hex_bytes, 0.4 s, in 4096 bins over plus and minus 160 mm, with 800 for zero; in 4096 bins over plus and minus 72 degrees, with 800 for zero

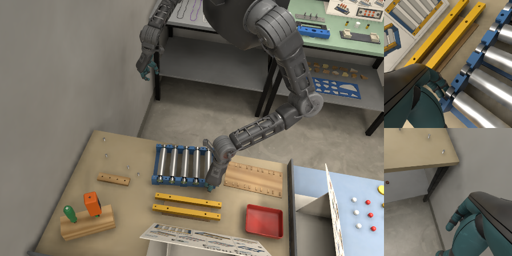R -139 1027 1161, 37 90 21, -79 43 -45, 23, tips 15 20 124, 15 73 126, 6 43 74, -10 40 66. L 162 1153 666, 19 89 41, 37 -45 81, 73, tips 15 -3 124, 24 -91 125, 6 -90 125, -10 -40 66. Base. Camera 1211, 5 78 63, 100 -6 0

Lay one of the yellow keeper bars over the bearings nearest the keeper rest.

800800800800800800C1D8008008008008008008008008008008008007DC7B862C81E80E7E74098008008007F37E0800800800800800800800800800800
